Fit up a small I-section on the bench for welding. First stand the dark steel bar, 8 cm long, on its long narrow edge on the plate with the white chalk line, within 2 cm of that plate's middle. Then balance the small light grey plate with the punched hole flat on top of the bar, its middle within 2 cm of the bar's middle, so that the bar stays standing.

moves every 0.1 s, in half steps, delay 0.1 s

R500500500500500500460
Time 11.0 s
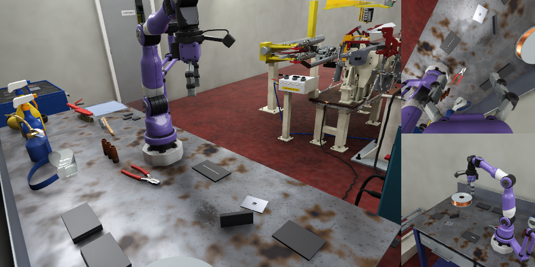C525 R491544405500600500491500400082

R505514488500498500460
R514534473500496500460
R524554456500494500500
R531570442500494500461
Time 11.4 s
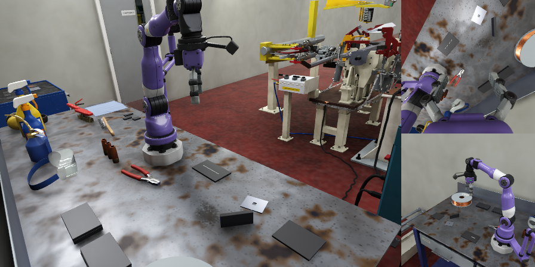C525 R493549401500600500493500400073

R535578437500492500500
R535582435498492500500
R533584436498492498500
R533584438498492498500
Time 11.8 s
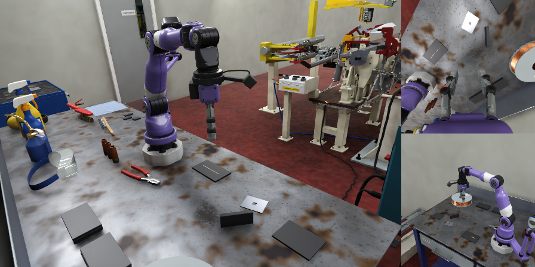C525 R501567387499600501498501400040

R533586440498492500500
R531590442498492500500
R528592448496492498500
R526596454496492498500
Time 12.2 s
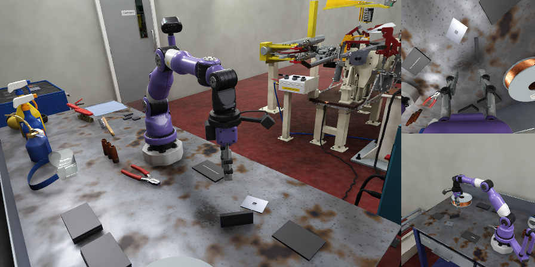C525 R508589373499600501505501400040

R519584465498494500500
R510564481498496500500
R505538492498496498500
R502514498
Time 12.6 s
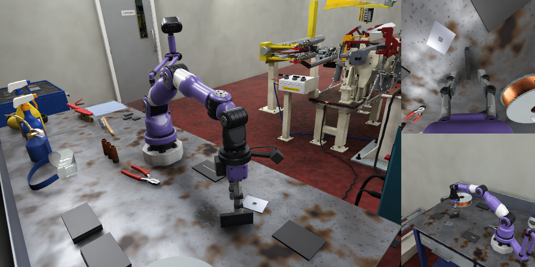C525 R511603368500600501509501400041

hold
hold
R500504500
R500522502
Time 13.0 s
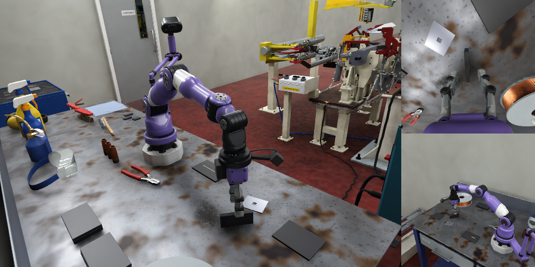C525 R511604368500600500510500400041

R500542502
R500540502
R498528502
R500516500
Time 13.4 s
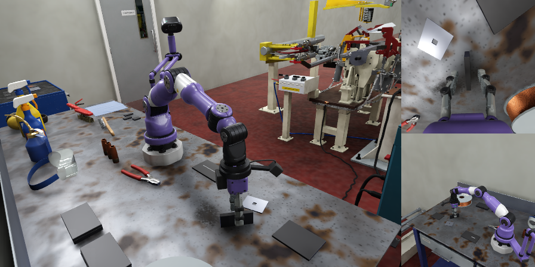C525 R511612368500600500510500400041

hold
R500500500
hold
R500498500500500500460
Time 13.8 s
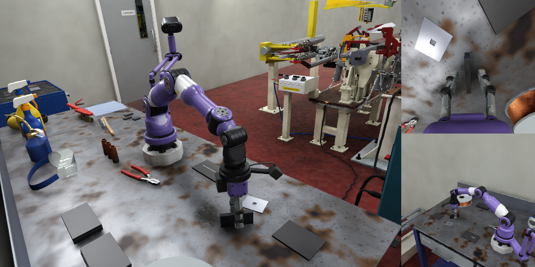C525 R511613368500600500510500400040

hold
R500500500
hold
hold
hold
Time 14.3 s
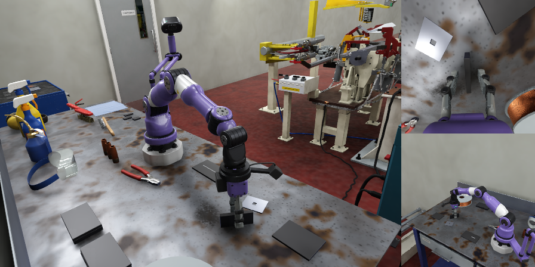C525 R511612368500600500510500400024

hold
hold
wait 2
R500480500
R500458504500502500500
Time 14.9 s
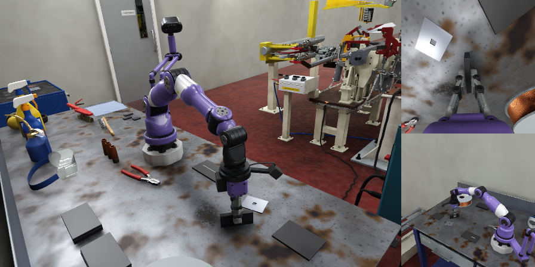C525 R511611368500600500510500400009

R494446528500514500500
R487446557500524500500
R484460579500532500500
R481482591502540502500
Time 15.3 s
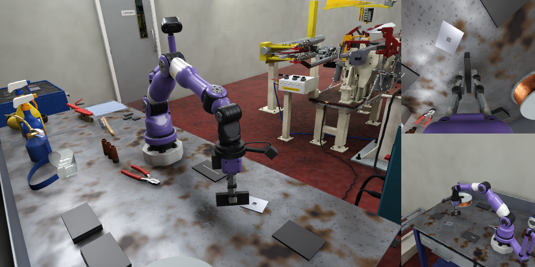C525 R509601377501600499497499400009

R478494595502542502500
R478498597502542500500
R480500599504542500500
R480500599504540500500
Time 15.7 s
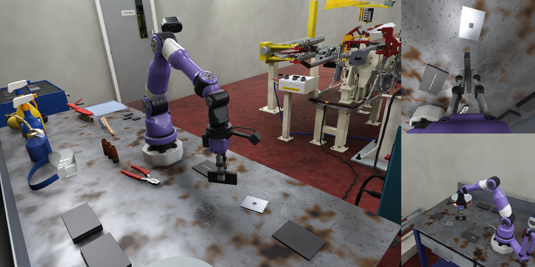C525 R504600398500600499466499406009

R478500597502540500500
R478502597502542500500
R480512595502542500500
R481522587502540500500
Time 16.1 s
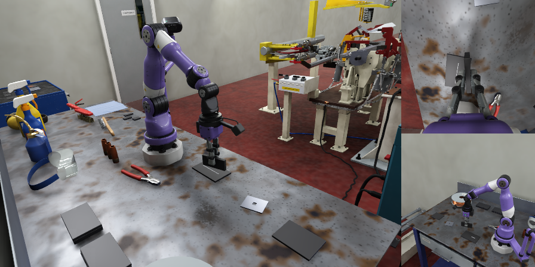C525 R499601419500600499438499421009

R487530561504532500500
R493532532504524500500
R497520514502514500500
R500506504
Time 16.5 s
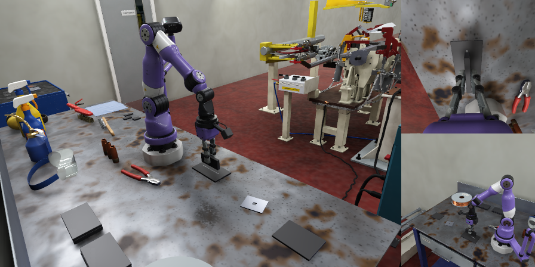C525 R497607430500600500423500437009

hold
hold
R500508500
R498518498
R498518498
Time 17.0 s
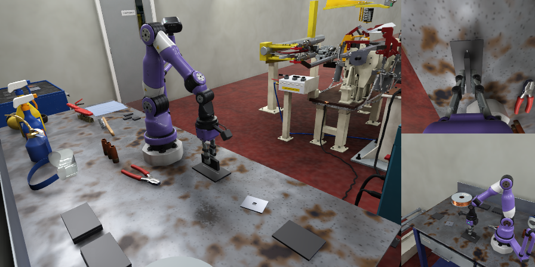C525 R497608430500600500422500437009

R500510500
hold
hold
hold
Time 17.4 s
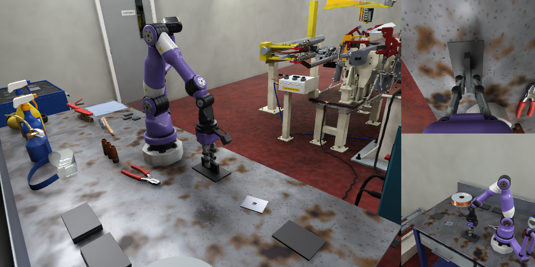C525 R497611430500600500422500437009

R500502500500500500540
R500502500500500500540
R500502500500500500540
R500502500500500500540
R500502500500500500540
R500500500500500500537
hold
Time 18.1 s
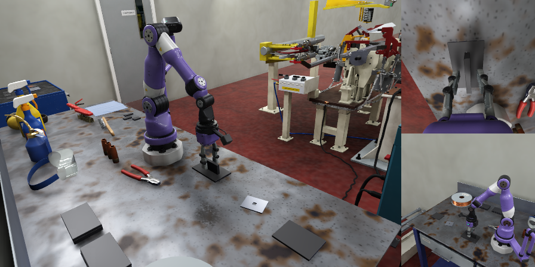C525 R497611430500600500422500437047

hold
hold
hold
hold
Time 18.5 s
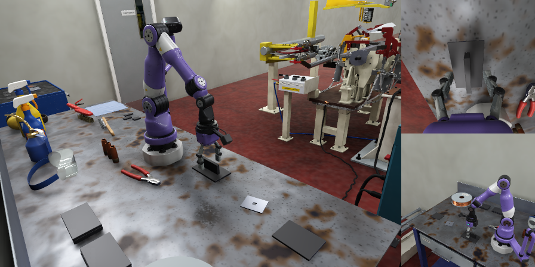C525 R497611430500600500422500437060

hold
R500474500
R504452494500498500500
R521458466500494500500
R539472435500490500500
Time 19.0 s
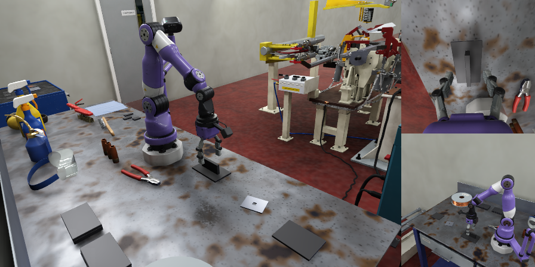C525 R498605429500600500423500436060

R548486422500488502500
R551496418500486500500
R551500416500484500500
R551500414498482500500
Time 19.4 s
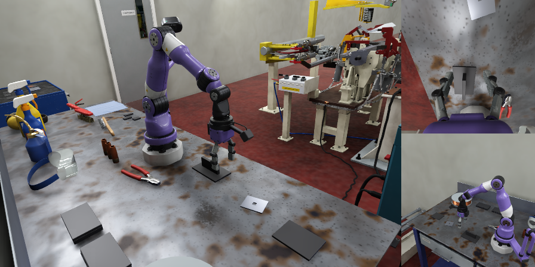C525 R509602411500600501430500429060

R553504414498482498500
R551510416498484498500
R548526422498484500500
R541544433498484500500
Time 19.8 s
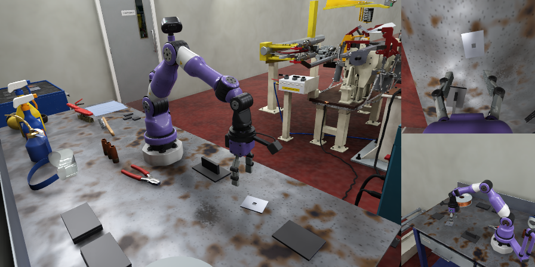C525 R520603393499600501439500420060

R525550458498488498500
R512544481498490498500
R505524492
R502508498
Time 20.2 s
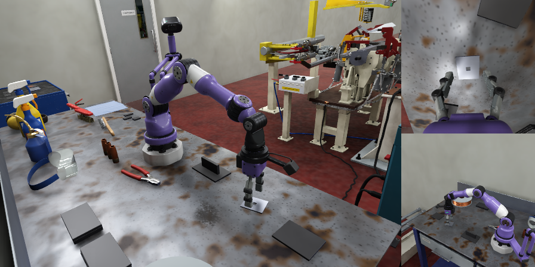C525 R525613385499600501447500415060

hold
hold
R500512500
R498524500
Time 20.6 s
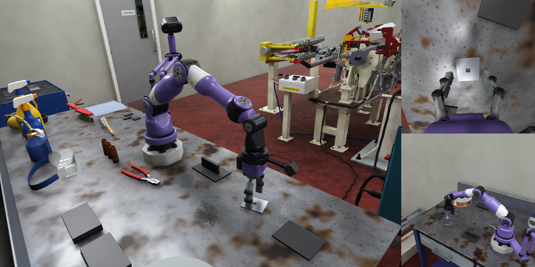C525 R525613385500600500447500415060

R498522500
R500514500
R500508500
hold
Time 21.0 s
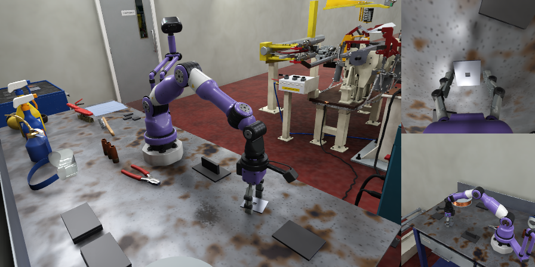C525 R525618385500600500447500415060

hold
R500502500500500500490
R500502500500500500490
R500502500500500500490
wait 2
R500504500500500500488
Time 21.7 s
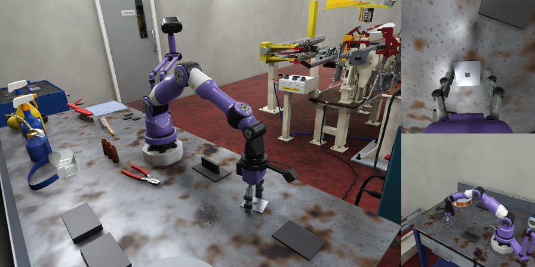C525 R525617385500600500447500415055

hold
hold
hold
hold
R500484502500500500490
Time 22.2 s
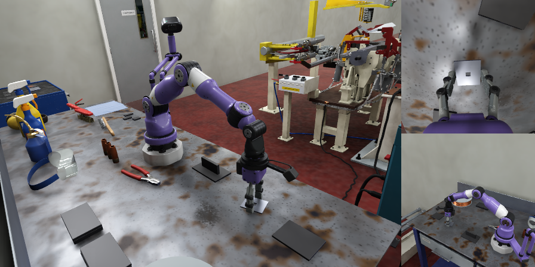C525 R525617385500600500447500415050

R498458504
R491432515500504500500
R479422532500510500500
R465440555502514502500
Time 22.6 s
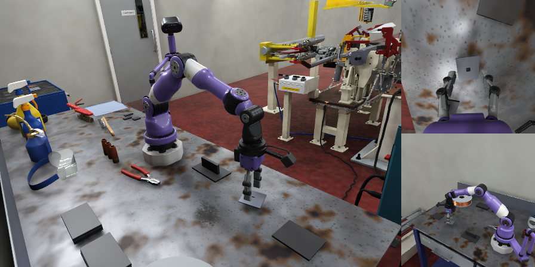C525 R523606387501600499445500417050

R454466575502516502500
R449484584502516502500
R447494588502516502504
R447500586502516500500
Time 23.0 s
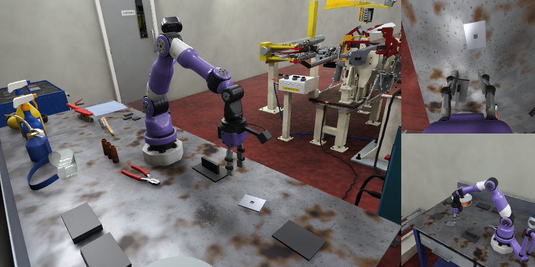C525 R513599404500600499435499424040

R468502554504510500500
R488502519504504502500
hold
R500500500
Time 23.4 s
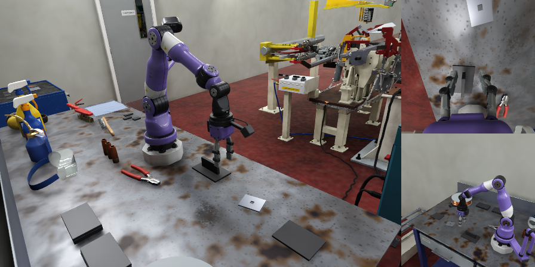C525 R507599413500600500431500428043

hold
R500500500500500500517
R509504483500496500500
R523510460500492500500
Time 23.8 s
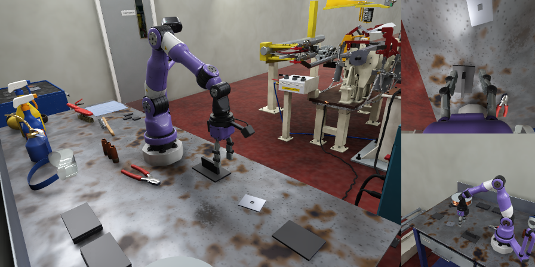C525 R508599413500600500431500428043

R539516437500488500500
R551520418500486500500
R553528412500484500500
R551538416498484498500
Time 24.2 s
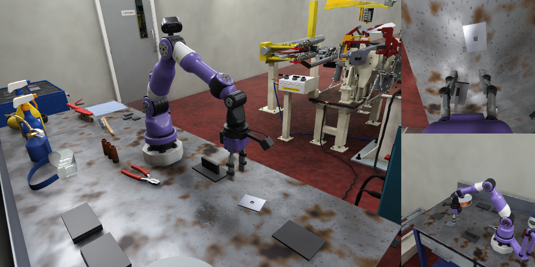C525 R517603397499600501438500422043

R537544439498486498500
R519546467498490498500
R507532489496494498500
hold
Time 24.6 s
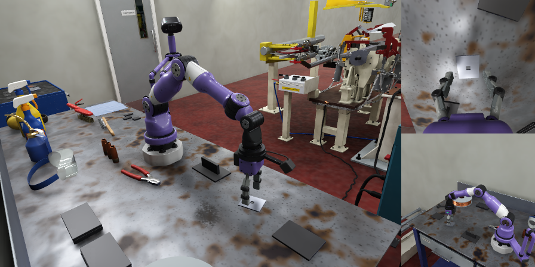C525 R523612387499600501445501416060

R502502500
R500500500500500500500
hold
hold
R500510500
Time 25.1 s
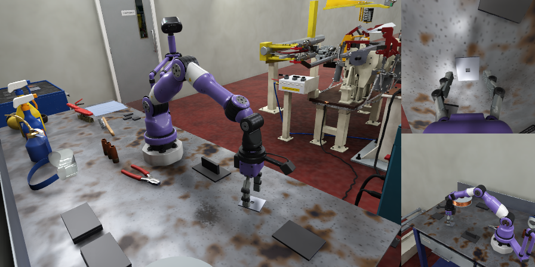C525 R523613387500600500446500416060

R500522500
R500522500
R500516500
R500510500
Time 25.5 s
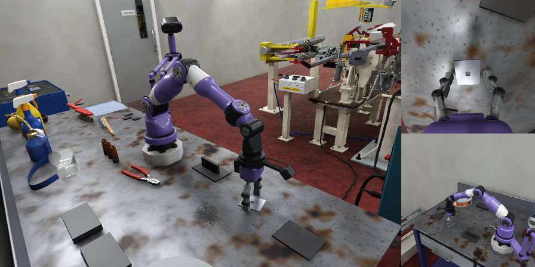C525 R523617387500600500446500416060

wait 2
R500502500500500500490
R500502500500500500490
R500502500500500500490
hold
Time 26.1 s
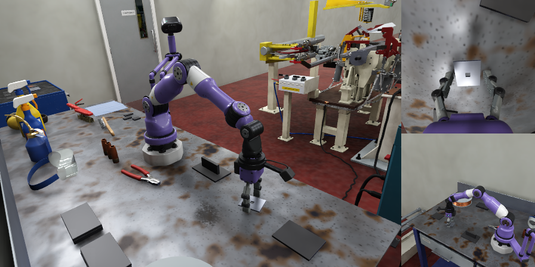C525 R523618387500600500446500416060

R500502500500500500484
hold
hold
hold
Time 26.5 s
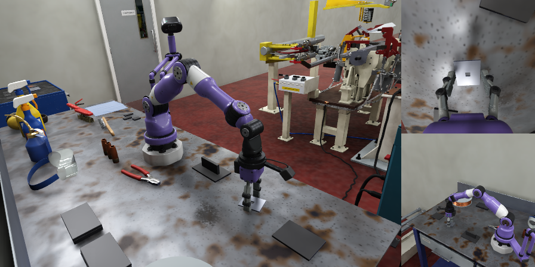C525 R523617386500600500446500416051

R500506502500500500490
hold
hold
hold
R500484502
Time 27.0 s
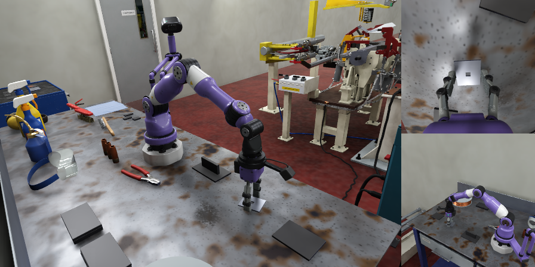C525 R523617386500600500446500416050

R498458504
R491434513500504500500
R482424531500510500500
R468438554502514502500
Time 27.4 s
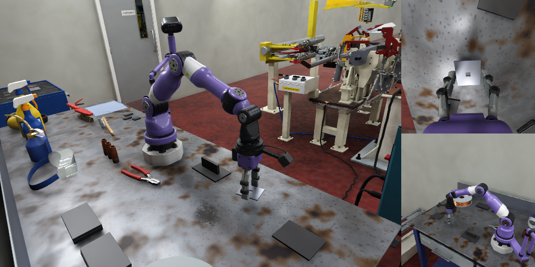C525 R522606389500600499444500417050

R456462573502514502500
R451482580502516500500
R449494584502516500500
R449500586502516502500
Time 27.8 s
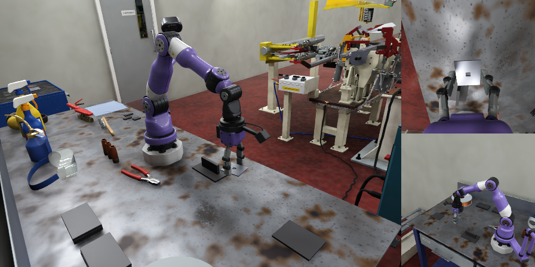C525 R512599405501600499435500424050

R449502586502516502500
R447506584504516502500
R449510580504516502500
R463518561502512500500
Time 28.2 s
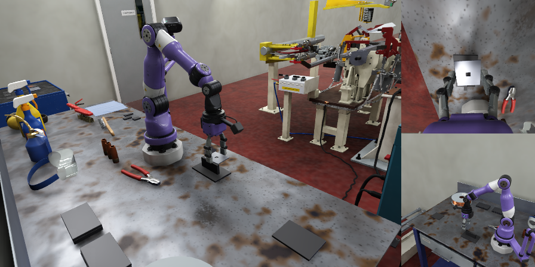C525 R501600423500600499426500433050

R479522536502508500500
R491516517
hold
R500500500500502500500
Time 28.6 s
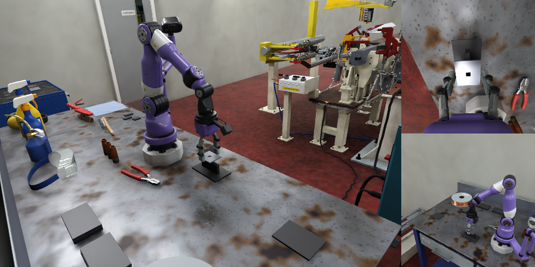C525 R497604430500600500423500437050

hold
hold
R500508500
R500516500
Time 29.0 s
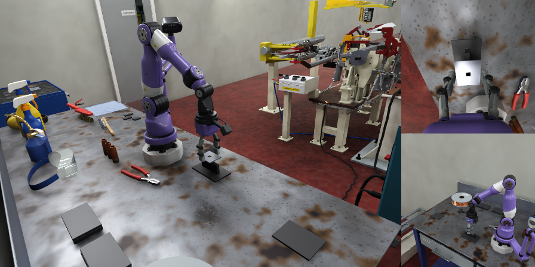C525 R497604430500600500422500437050

R500516500
R500510500
hold
hold
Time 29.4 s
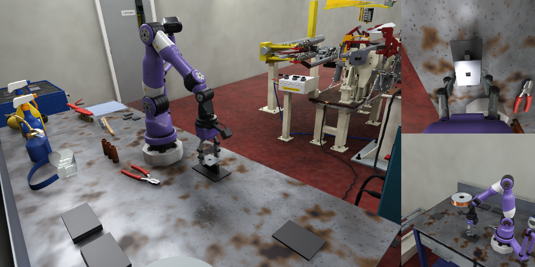C525 R497607430500600500422500437050

R500502500500500500516
hold
hold
hold
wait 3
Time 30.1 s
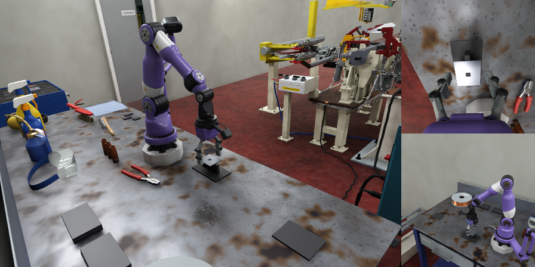C525 R497607430500600500422500437066

hold
R500488500
R500468500
R500442500
R500418500
